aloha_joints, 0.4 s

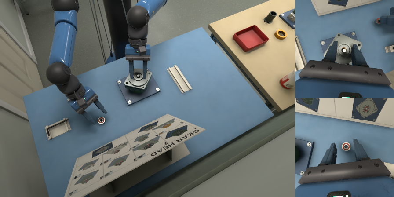R joints 7 5 91 25 -70 134, 571 -186 65, 47 34 -81, 59 -81 0, 50. L joints -36 -7 114 -13 -76 -157, 447 8 117, 54 -12 -83, -22 -98 0, 42. Torso joints 804. Base. Camera 831 -63 763, -38 12 -92, 23 97 3
[-0.631, -0.123, 1.998, -0.228, -1.335, -2.739, 0.45, 0.120, 0.088, 1.585, 0.436, -1.222, 2.339, 0.53, 0.804, 0.000, 0.000, 0.000]

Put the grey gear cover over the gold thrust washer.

[-0.637, -0.122, 1.996, -0.233, -1.346, -2.718, 0.34, 0.120, 0.087, 1.588, 0.436, -1.224, 2.340, 0.53, 0.804, 0.000, 0.000, 0.000]
